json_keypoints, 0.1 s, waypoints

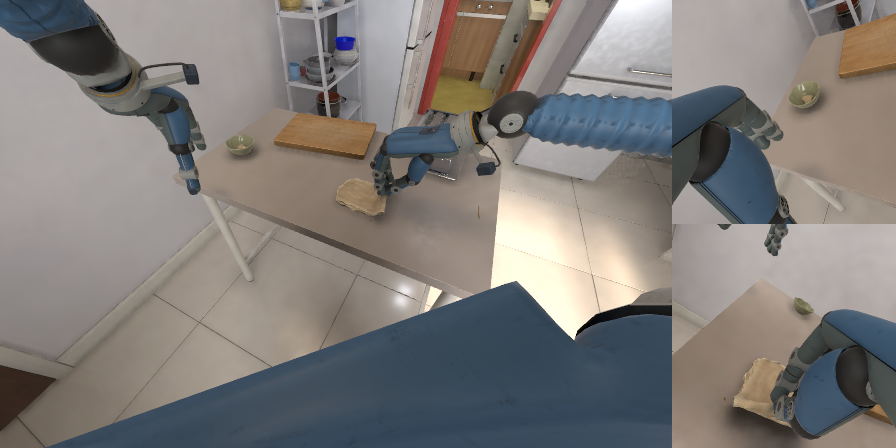R 555 -337 68, 16 15 -98, 72 66 22, 0, tips 28 73 194, 38 87 198, 7 88 198, -22 86 194. L 697 136 167, 0 0 -100, -100 0 0, 154, tips 26 17 196, 37 -167 198, 7 -168 200, -22 -169 194. Camera 92 -29 520, 63 -21 -75, -32 -95 0
{"right": {"points": [536.3, -354.0, 185.2, 548.1, -343.1, 65.8, 562.6, -330.0, 70.1], "thumb": [28.1, 73.4, 193.7], "index": [37.6, 87.3, 198.5], "middle": [7.0, 88.3, 198.1], "ring": [-22.2, 86.5, 193.9]}, "left": {"points": [696.9, 135.3, 287.2, 609.9, 135.6, 167.4, 783.5, 135.5, 167.0], "thumb": [26.4, 17.3, 196.4], "index": [37.1, -167.1, 198.5], "middle": [7.1, -167.7, 199.6], "ring": [-22.1, -168.5, 193.7]}}

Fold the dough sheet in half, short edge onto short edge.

{"right": {"points": [541.6, -349.6, 200.9, 553.4, -338.9, 81.5, 568.2, -325.4, 85.9], "thumb": [30.0, 89.1, 187.3], "index": [36.6, 74.3, 193.4], "middle": [7.4, 83.7, 195.9], "ring": [-22.2, 86.1, 193.9]}, "left": {"points": [696.5, 135.7, 287.3, 609.6, 135.9, 167.4, 783.2, 135.9, 167.3]}}
